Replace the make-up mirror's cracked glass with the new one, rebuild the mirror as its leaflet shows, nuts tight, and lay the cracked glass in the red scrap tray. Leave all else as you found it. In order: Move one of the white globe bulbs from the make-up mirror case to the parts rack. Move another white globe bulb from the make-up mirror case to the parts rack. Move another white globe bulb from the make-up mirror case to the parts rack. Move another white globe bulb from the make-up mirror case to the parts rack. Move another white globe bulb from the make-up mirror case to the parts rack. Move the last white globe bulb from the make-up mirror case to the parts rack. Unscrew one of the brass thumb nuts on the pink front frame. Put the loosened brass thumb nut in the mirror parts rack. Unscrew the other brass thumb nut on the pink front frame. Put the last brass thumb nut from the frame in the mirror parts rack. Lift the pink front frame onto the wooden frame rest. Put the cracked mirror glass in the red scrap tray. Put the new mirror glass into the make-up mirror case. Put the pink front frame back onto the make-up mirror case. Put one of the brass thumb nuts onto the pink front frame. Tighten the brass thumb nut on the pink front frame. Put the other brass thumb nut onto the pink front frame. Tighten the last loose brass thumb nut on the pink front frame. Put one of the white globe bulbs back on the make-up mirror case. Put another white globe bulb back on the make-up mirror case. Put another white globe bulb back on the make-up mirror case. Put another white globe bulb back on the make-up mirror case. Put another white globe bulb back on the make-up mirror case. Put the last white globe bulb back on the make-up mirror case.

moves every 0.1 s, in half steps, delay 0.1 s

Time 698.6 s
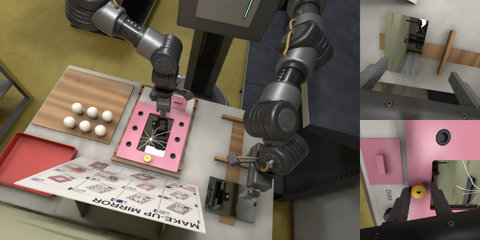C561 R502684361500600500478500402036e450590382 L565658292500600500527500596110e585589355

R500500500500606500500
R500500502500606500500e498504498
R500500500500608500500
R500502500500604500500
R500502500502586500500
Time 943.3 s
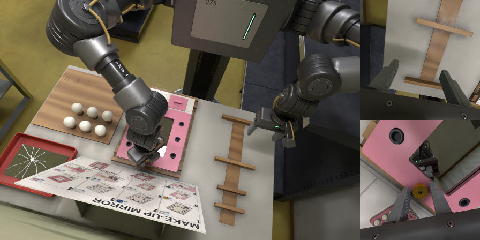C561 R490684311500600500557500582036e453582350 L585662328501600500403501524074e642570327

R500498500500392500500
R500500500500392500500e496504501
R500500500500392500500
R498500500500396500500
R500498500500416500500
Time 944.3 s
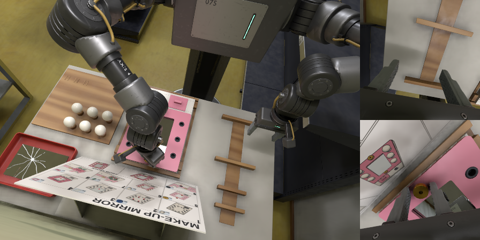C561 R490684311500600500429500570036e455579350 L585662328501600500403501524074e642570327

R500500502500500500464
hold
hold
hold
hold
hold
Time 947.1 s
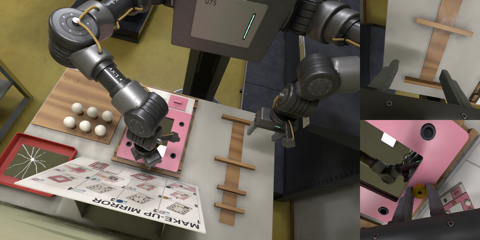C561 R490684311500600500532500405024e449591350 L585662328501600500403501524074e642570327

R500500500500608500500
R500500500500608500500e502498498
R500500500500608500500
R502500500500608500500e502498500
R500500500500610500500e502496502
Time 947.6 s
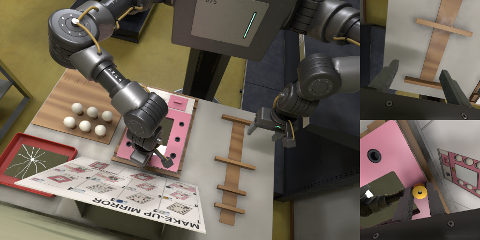C561 R490684312500600500436500423024e449592350 L585662328501600500403501524074e642570327

R500500500500608500500e500502500
R500500500500608500500e500500500
R500500500500606500500
R500500500500586500500
R500500500500562500500e496506501
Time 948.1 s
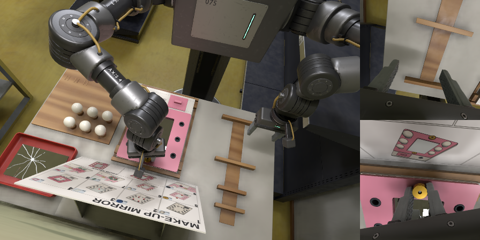C561 R490684312500600500400500507024e448593350 L585662328501600500403501524074e642570327

R500500500500534500500
hold
hold
R500500500500500500515
R500500500500500500512
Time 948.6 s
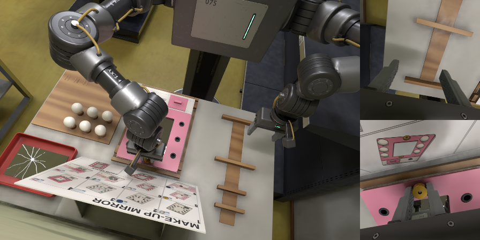C561 R490684312500600500402500522029e448593350 L585662328501600500403501524074e642570327

hold
hold
hold
hold
R500498500500476500500
R500498500500450500500
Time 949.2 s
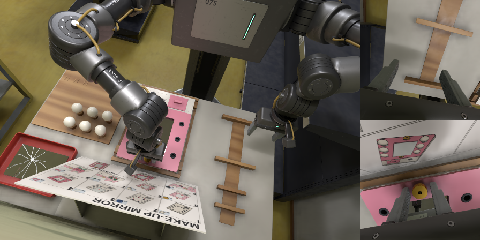C561 R490684312500600500401500515036e448593350 L585662328501600500403501524074e642570327

R500500500500424500500
R500500500500404500500e508478500
R500498500500392500500
R500498500500392500500
R500500500500392500500e510476500
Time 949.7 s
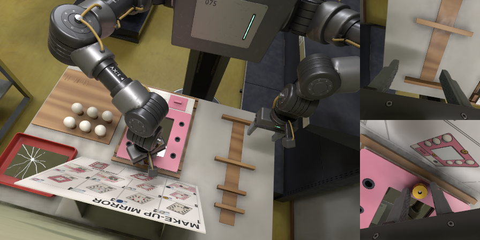C561 R490684311500600500425500434036e450588350 L585662328501600500403501524074e642570327

R498500500500392500500
R500498498500390500500
R500500500500392500500
R500500502500392500500
R500500502500392500500e504490501
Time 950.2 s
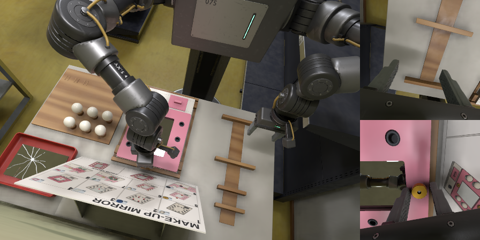C561 R490684311500600500518500402036e453583350 L585662328501600500403501524074e642570327

R500500500500392500500e500500500
R500500500500390500500
R498498498500392500500e496500501
R500498498500392500500
R500500500500392500500e500498500
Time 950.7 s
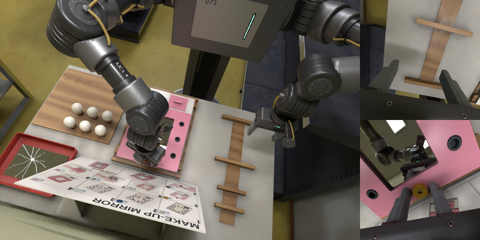C561 R489684311500600500593500464036e454582350 L585662328501600500403501524074e642570327

R500500502500392500500e496502501
R500500500500392498500
R500500500500392500500e496502501
R500500500500392500500
R500500500500392500500e496502501
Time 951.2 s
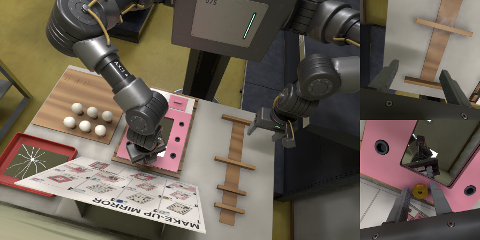C561 R490684311500600500580500561036e453582350 L585662328501600500403501524074e642570327

R500498500500392500500
R500500502500392500500e496502501
R500500502500390500500
R500500500500390500500e496504501
R500498500500392500500
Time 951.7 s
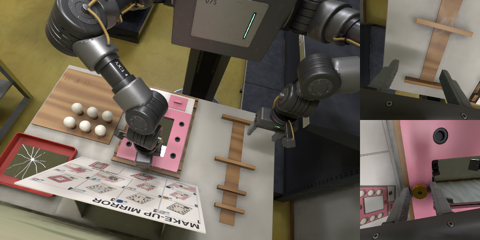C561 R490684311500600500490500599036e453582350 L585662328501600500403501524074e642570327

R500498500500396500500
R500498500500414500500
R502500500500438500500
R502500500502466500500
R500500500
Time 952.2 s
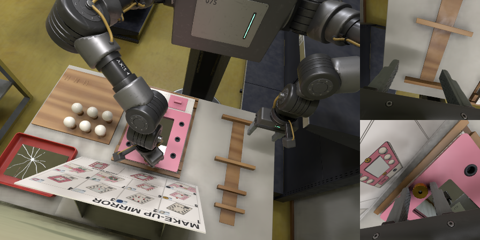C561 R490684311500600500429500570036e455579350 L585662328501600500403501524074e642570327

hold
hold
R500500500498500500464
hold
R500500500500500500500
hold
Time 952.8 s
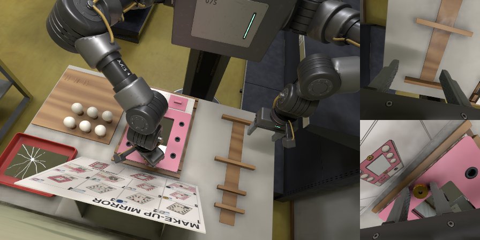C561 R490684311500600500429500570036e455579350 L585662328501600500403501524074e642570327

hold
hold
hold
hold
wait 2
R500498500500522500500
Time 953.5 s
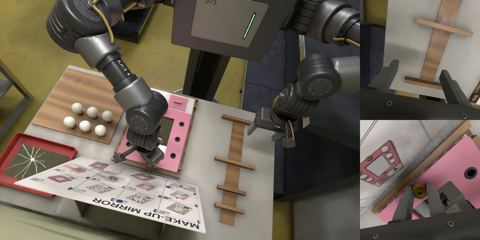C561 R490684311500600500429500570024e455579350 L585662328501600500403501524074e642570327

R500498500500550500500
R500498500500578500500
R502498500500598500500
R500498500500608500500
R500498500500608500500
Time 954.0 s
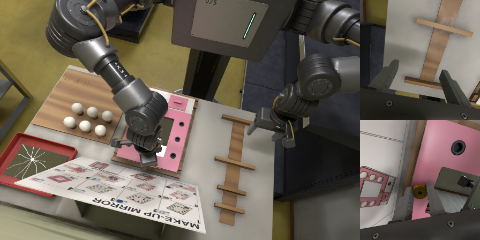C561 R490684311500600500495500600024e452584350 L585662328501600500403501524074e642570327

R500498498500610500500e490518500
R500498498500610500500
R500498498498610500500
R500498498498612500500
R500498498500610500500
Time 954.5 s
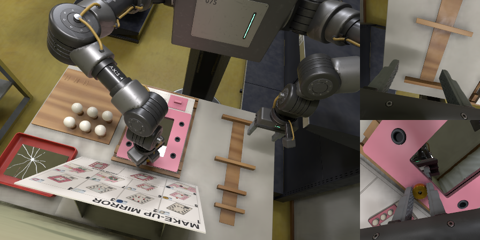C561 R490684311500600500584500555024e449590350 L585662328501600500403501524074e642570327

R499498496500608500500e498512500
R499500496498610500500e502498500
R500500498498610500500
R500500498500610500500e502496500
R500500498500612500500
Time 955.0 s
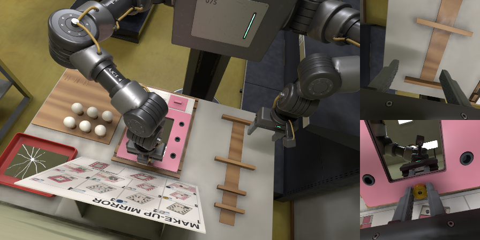C561 R490684311500600500590500457024e449592350 L585662328501600500403501524074e642570327

R500500498500610502500e504496499
R500500498500610502500e504494499
R500500498500612500500e502500500
R500500498500610500500e502498500
R500500498500612500500e502498500
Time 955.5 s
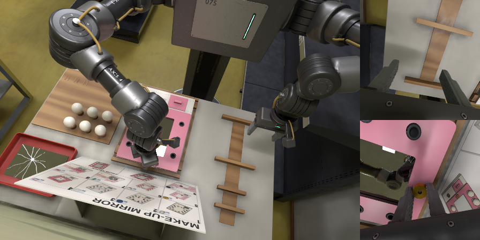C561 R490684312500600500510500401024e449591350 L585662328501600500403501524074e642570327

R500500498500612500500e502494500
R500500498500612500500
R500500498500608502500e502498500
R500500498500590500500
R500498498500566500500e500500500
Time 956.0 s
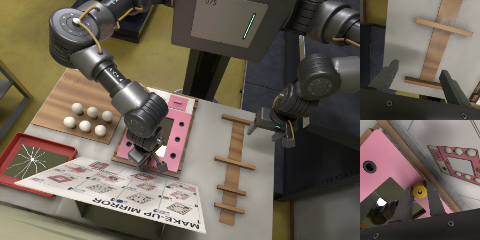C561 R490684312500600500425500434024e449592350 L585662328501600500403501524074e642570327

R500498498500538500500
hold
hold
R498498500500522500500
R500500500500544500500e498502500
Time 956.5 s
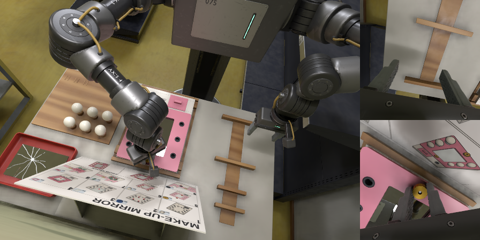C561 R490684312500600501413500451025e449592350 L585662328501600500403501524074e642570327

R500500500500568500500e502492500
R500500500500582500500
R500500500500574500500
R500500500500554500500
R498500502500532500500
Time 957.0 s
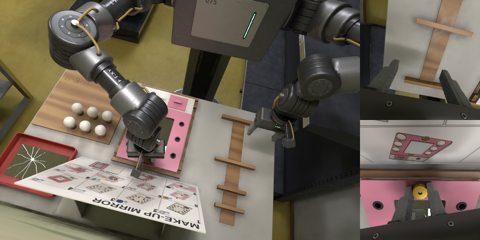C561 R490684311500600500400500509025e448593350 L585662328501600500403501524074e642570327

R500500502500514500500
hold
hold
R500500500500500500515
hold
hold
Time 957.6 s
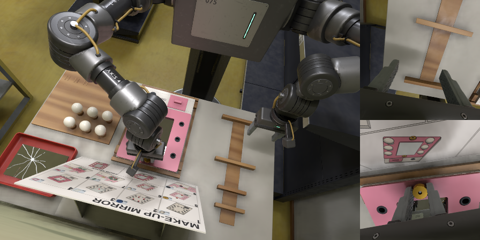C561 R490684311500600500401500515026e448594350 L585662328501600500403501524074e642570327

hold
hold
hold
R500478500
R498458500500498500503e497466507
R486446509500488500500e489450515
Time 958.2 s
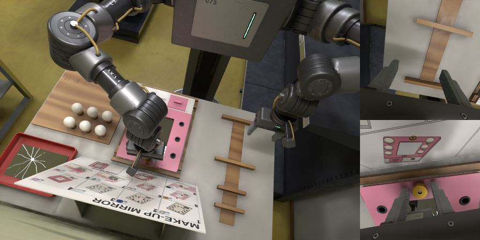C561 R490681311500600500401500514040e448590351 L585662328501600500403501524074e642570327

R467448519500478500506e477440525
R447464530500472500500
R430482538502468500500
R421494542502466500500e436484547
R419498542500466500505
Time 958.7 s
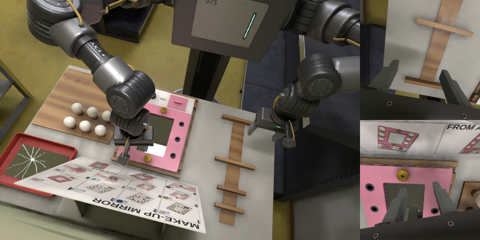C561 R477672318500600500400500491046e435580360 L585662328501600500403501524074e642570327

R420498544500466500500
R420498546500466500503
R422498546500468500500
R425502543500468502500e451496556
R438514536500472502500
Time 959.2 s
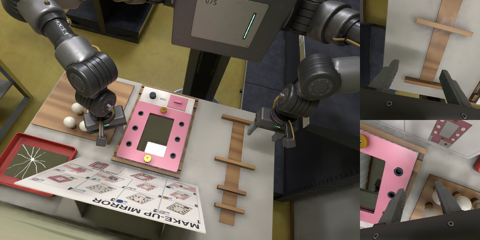C561 R455671330500600500408500460054e418579376 L585662328501600500403501524074e642570327

R455526526500478500500
R475538516502488500500
R491542504502496502505
R498538500
R502530500
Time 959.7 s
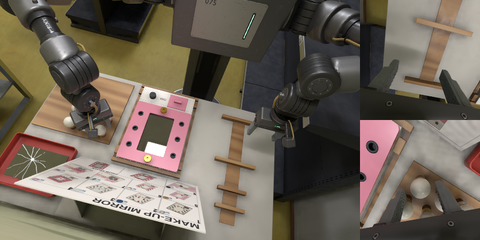C561 R447680335500600501415500448058e414585379 L585662328501600500403501524074e642570327

R500516502498500500497
R500504502
R500500500
hold
hold
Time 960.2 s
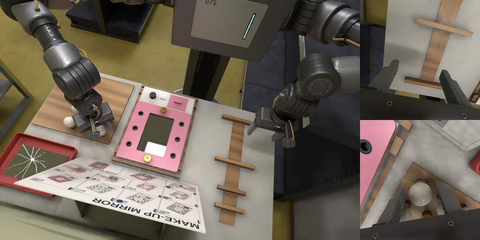C561 R447683335500600500415500448056e414587379 L585662328501600500403501524074e642570327

hold
hold
R500500502500500500494
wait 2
R500498500500500500494
hold
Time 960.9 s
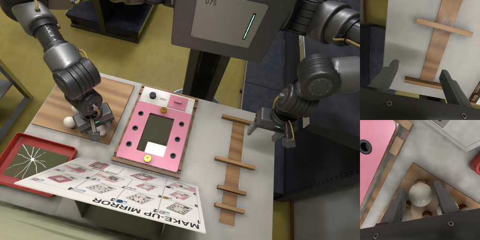C561 R447683335500600500415500448044e414587379 L585662328501600500403501524074e642570327

R500500500500500500494
hold
R500500500500500500494
hold
R500500500500500500494
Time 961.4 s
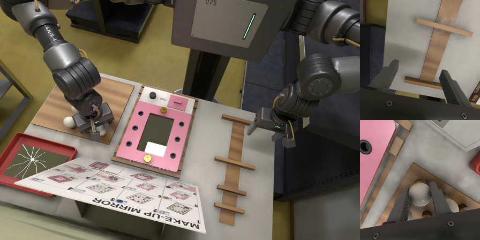C561 R447683335500600500415500448035e414587379 L585662328501600500403501524074e642570327

hold
R500500500500500500494
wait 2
R500478502
R504456501e502468508
R522444495
R541444489
R565460480
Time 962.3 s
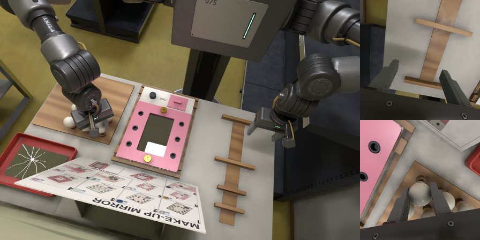C561 R450674335500600500415500448035e416580378 L585662328501600500403501524074e642570327

R580480472
R588494471e560488444
R590498472
R595500473
R595500473
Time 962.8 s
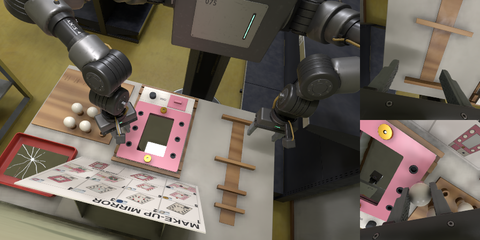C561 R472670328499600500415500448035e433577364 L585662328501600500403501524074e642570327

R593500474e571498452
R591500474
R589502475
R587502475
R579500477
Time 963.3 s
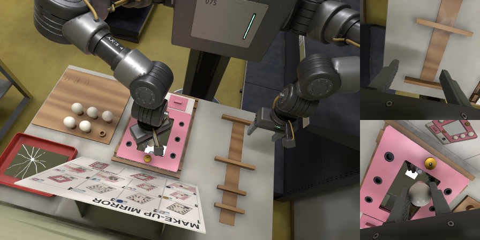C561 R497670320499600500415500448035e453578351 L585662328501600500403501524074e642570327

R569502477e564500476
R555510482
R540518485
R519526492
R503528495
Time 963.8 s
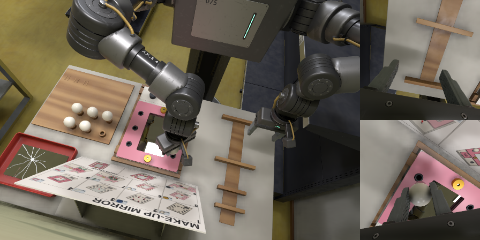C561 R512673315500600500415500448035e466581346 L585662328501600500403501524074e642570327

R498518498
R498506500
hold
hold
R498500502
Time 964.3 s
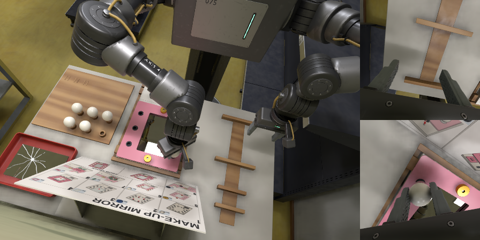C561 R512676315500600500415500448035e465583346 L585662328501600500403501524074e642570327

R497502503
R498504502
R498508502
R500510500
R500510500
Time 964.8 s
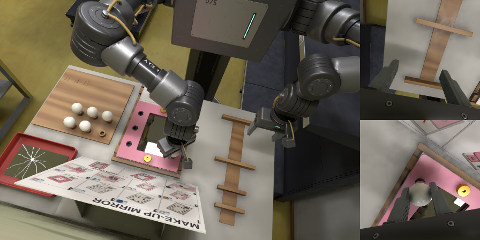C561 R512678316500600500415500448035e465584346 L585662328501600500403501524074e642570327

R500508500
R500508500
R500508502
R500508502
R500508500
